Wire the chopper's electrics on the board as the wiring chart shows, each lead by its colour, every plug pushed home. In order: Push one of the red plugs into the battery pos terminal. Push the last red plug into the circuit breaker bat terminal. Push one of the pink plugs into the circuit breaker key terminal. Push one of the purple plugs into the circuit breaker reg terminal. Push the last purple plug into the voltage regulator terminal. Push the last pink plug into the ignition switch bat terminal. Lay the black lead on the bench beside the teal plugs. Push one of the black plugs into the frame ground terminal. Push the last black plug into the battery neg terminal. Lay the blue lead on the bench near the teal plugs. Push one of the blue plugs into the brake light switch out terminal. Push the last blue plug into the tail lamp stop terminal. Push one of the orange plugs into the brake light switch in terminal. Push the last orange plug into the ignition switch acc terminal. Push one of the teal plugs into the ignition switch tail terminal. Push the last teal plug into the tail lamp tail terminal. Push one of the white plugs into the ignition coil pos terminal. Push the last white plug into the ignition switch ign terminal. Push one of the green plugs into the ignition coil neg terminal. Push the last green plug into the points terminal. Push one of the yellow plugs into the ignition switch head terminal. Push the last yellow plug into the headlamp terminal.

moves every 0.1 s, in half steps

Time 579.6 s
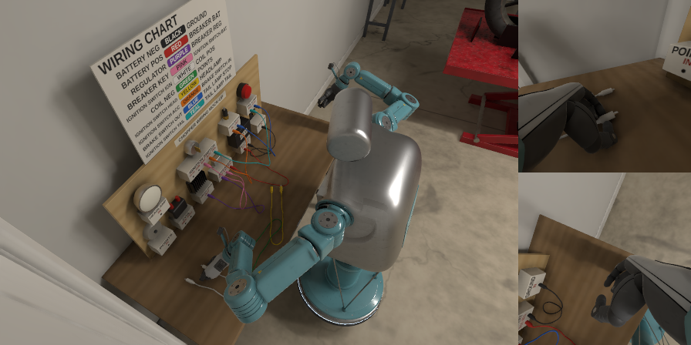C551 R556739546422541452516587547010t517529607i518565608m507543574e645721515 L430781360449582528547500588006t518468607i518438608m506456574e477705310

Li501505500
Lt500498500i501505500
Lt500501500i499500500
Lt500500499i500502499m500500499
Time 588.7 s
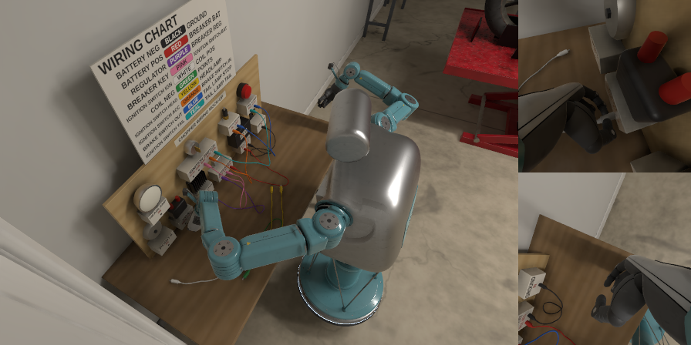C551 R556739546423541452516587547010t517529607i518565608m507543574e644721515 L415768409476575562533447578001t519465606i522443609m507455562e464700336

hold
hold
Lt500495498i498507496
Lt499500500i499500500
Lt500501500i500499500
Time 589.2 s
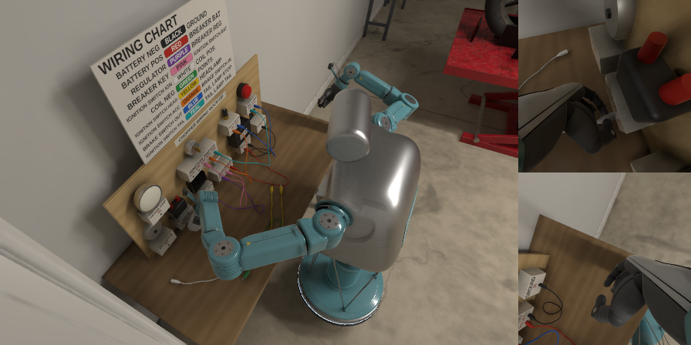C551 R556739546423541452516587547010t517529607i518565608m507543574e644721515 L415768409476575562533447578001t519465607i521443609m507455562e464700336

Lt501502500i501498500
Lt501503500i501498499
Lt500503501i501497499m500500501
Lt499505500i499493500m500501505
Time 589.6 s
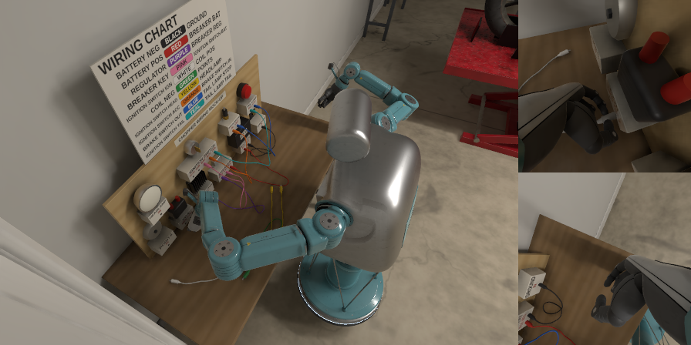C551 R556739546423541452516587547010t517529607i518565608m507543574e644721515 L415768409476575562533447578006t520468607i522440609m507455563e464700336

Lt498503500i497495500m500501506
Li496497499m500500506
Lm500500506
L503494495m500500505
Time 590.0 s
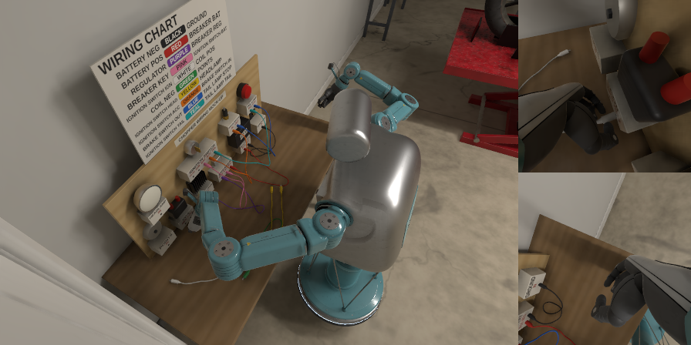C551 R556739546422541452516587547010t517529607i518565608m507543574e644721515 L415768409476575562533447578011t518471607i519435608m507456570e464700336

L509482489i499500500
L515474476499498502500m500500502
L518472459496498502500
L515482441490496505500e516484458
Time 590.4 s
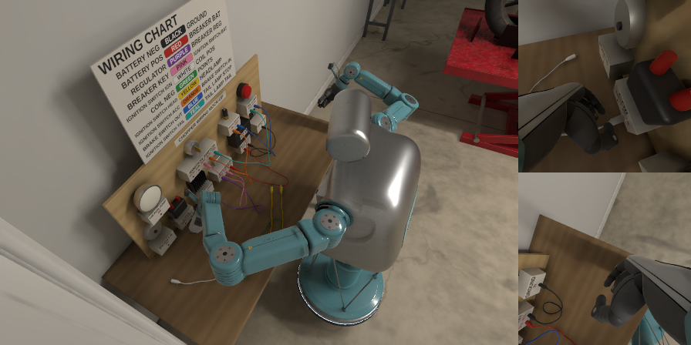C551 R556739546422541452516587547010t517529607i518565608m507543574e644721515 L418763403475576560533448579011t518471607i518435608m507456574e466698330

L502494428484494511500
L489502423481494512500
L480506419481492512500
L475506419481492512500
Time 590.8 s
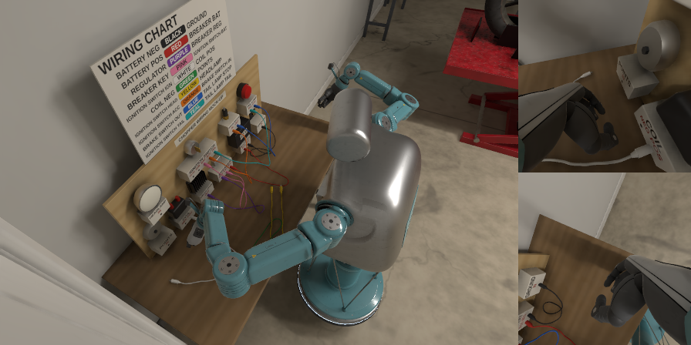C551 R556739546422541452516587547010t517529607i518565608m507543574e644721515 L417763389467580551533459585011t518471607i518435608m507456574e469697322

L473508419481494512500
L473510419481494512500
L475512419482492510500
L477514420479490508500e511500483
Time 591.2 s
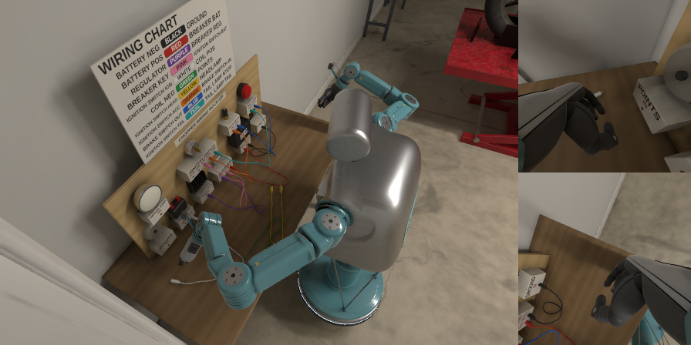C551 R556739546422541452516587547010t517529607i518565608m507543574e644721515 L410765369457583536531476592011t518471607i518435608m507456574e473699316

L479520421475488506500
L482524427476488504500
L486530432479488503500
L488528443482490503500
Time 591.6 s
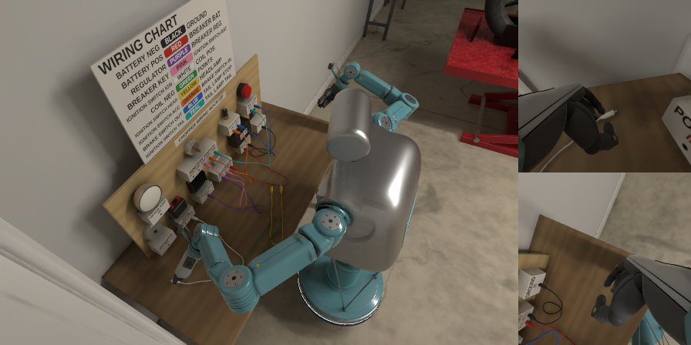C551 R556739546422541452516587547010t517529607i518565608m507543574e644721515 L406770353452586519524492597011t518471607i518435608m507456574e474700315

L493522458486492500500
L497512475492494502500
L497506489
hold
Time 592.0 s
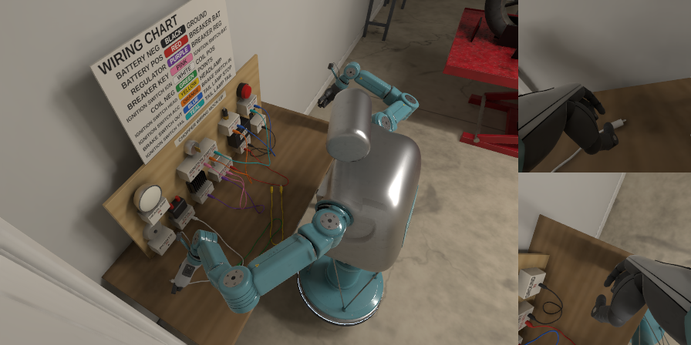C551 R556739546422541452516587547010t517529607i518565608m507543574e644721515 L405773346451586511520499598011t518471607i518435608m507456574e473701315

hold
hold
L497502501
L493506500500502500500
L487510502
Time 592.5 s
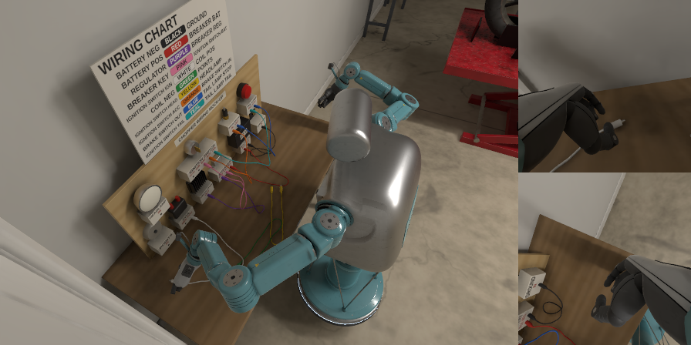C551 R556739546422541452516587547010t517529607i518565608m507543574e644721515 L404774346451586511520499598011t518471607i518435608m507456574e473701315

L485514505500502500500
L485520505501502503500
L486526503501502503500
L493526500
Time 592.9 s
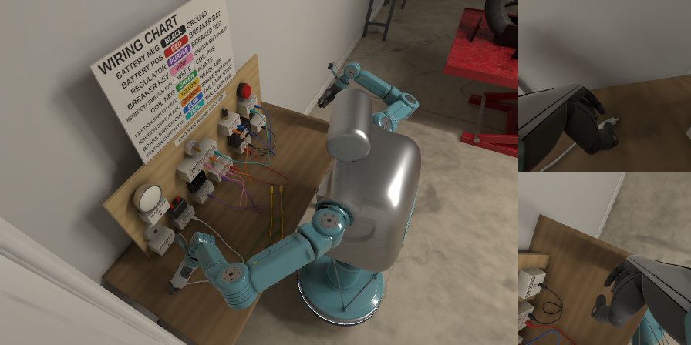C551 R556739546423541452516587547010t517529607i518565608m507543574e644721515 L402777347450586512522499598011t518471607i518435608m507456574e471703318

L498524499500502500500
L501516498
L500512500
hold
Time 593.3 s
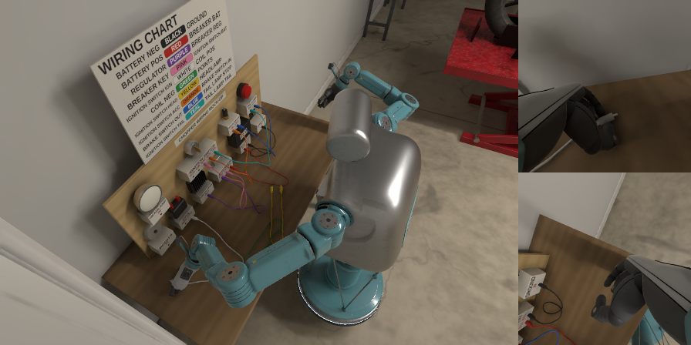C551 R556739546422541452516587547010t517529607i518565608m507543574e644721515 L401781347450586512522499597011t518471607i518435608m507456574e471704319

L500506500
Lm499500500
Li500501500
Lt499497499i500503500
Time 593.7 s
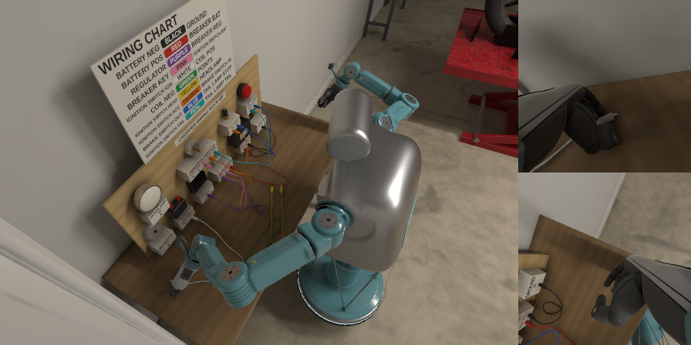C551 R556739546422541452516587547010t517529607i518565608m507543574e644721515 L401781347450586512523499597011t518471607i518435608m506456574e471705319

Lt499495500i500505500
hold
Lt500497500i501504500
Li501505500
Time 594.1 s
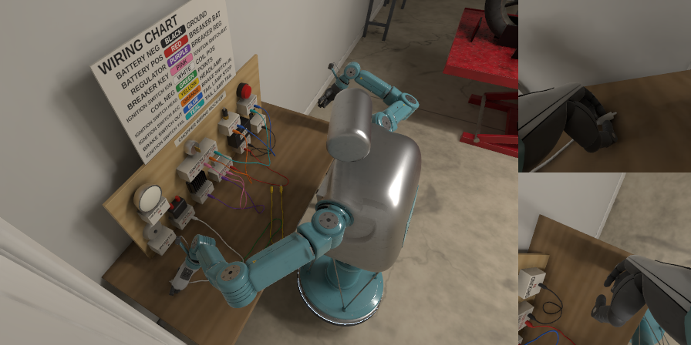C551 R556739546422541452516587547010t517529607i518565608m507543574e644721515 L401781347450586512523499597005t518467606i518439607m506456574e471705319

Lt500498500
Lt500503500i500502500
Lt500500499i500501499
Lt500496498i500503498m501500497
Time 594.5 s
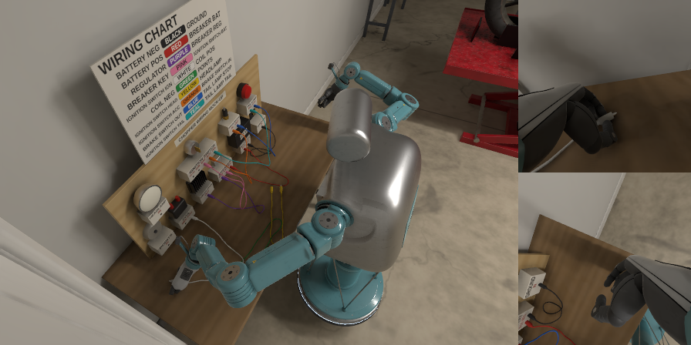C551 R556739546422541452516587547010t517529607i518565608m507543574e644721515 L401782347450586512523499597004t518468606i519442607m506456574e471705319

Lt500493497i500505497
Lt500494498m500500497
Lt500494498i501506498m500500497
Lm500500497
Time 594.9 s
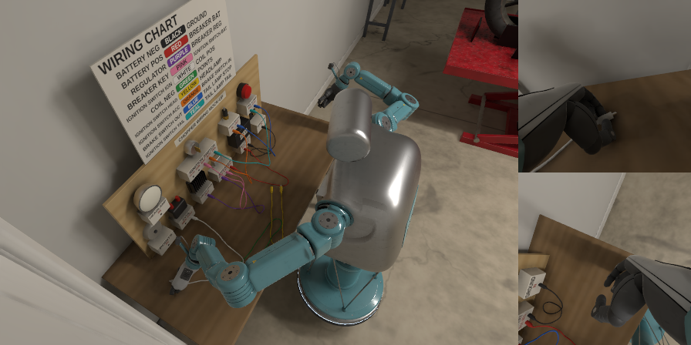C551 R556739546422541452516587547010t517529607i518565608m507543574e644721515 L401782347450586512523499597001t518465605i519442606m506456570e471705319

L502502501m500500497
L502490501m500500497
L502472501
L504450505506502499500i501506498m500500497
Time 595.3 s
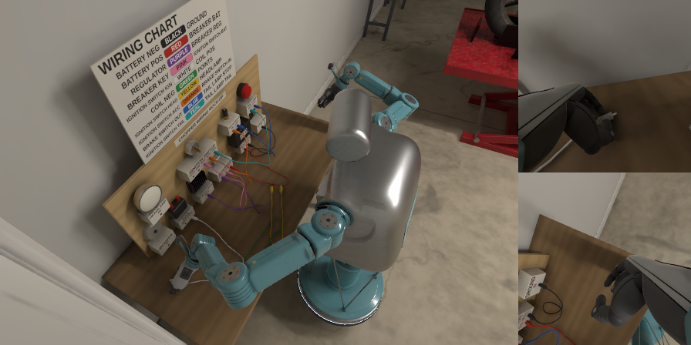C551 R556739546423541452516587547010t517529607i518565608m507543574e644721515 L401779347450586512523499597001t518465606i519443607m506456566e471704318

L510436511514502497500t501497499i501503499m500500497e519470469
L524432522518504494500t500498499m500499498
L539430536518506494500i500503499m500499500
L545436545518506494500
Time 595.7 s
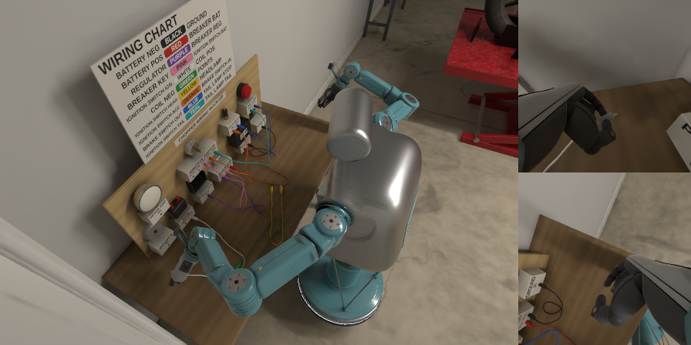C551 R556739546422541452516587547010t517529607i518565608m507543574e645720515 L406765352453585523525488596002t517466606i519442608m506456564e476698311

L545442552518504494500t501496499i501504498
L547450553518504494500t501496498i501505497
L549452554518506494500t501495498i501506497m500500499
L545450552520506494500t501494497
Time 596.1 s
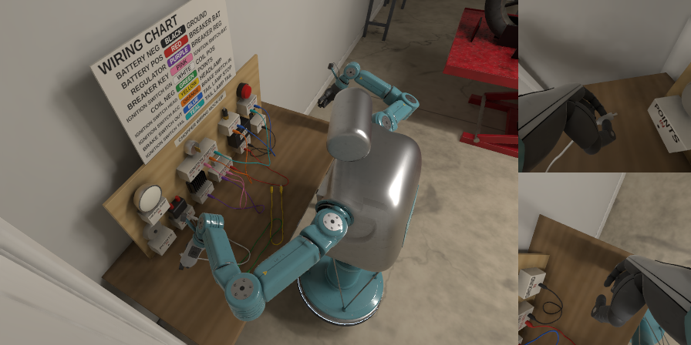C551 R556739546422541452516587547010t517529607i518565608m507543574e645720515 L416754363457583536528475593002t518466606i519443607m506455564e479696308

L542448554521506492500t501493497i501506497
L539446555524506491500
L537446554525506490500i501507497
L536444555525506490500t501493497
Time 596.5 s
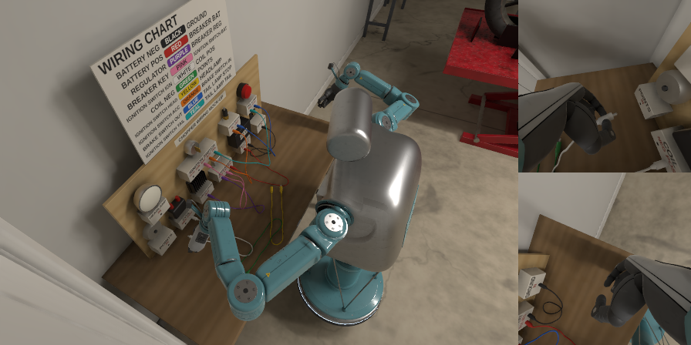C551 R556739546422541452516587547010t517529607i518565608m507543574e645720515 L425742375464578551530458586001t518465606i519443608m506455563e479693307

L532444558525506490500e495478508
L531446560525506490500t501495498i501505498
L529448560525506490500t501494498i501505497
L528452565525506490500t501497499i501503498
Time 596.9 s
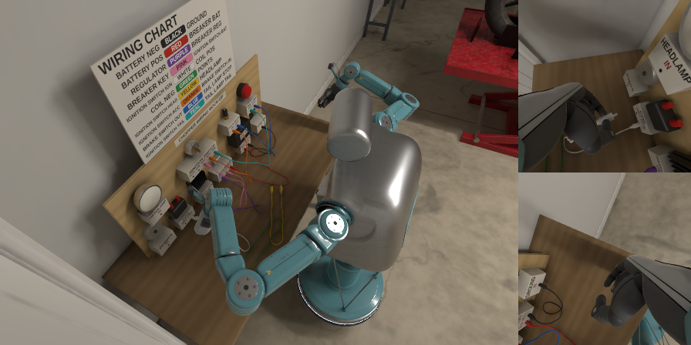C551 R556739546422541452516587547010t517529607i518565608m507543574e645720515 L432730389471570566529441575001t518465606i518443608m506455563e478689310

L525456570528506489500
L525466574528506489500m500500501
Re499500502 L525478577528506489500e484486525
L527492581524508489500m500500502
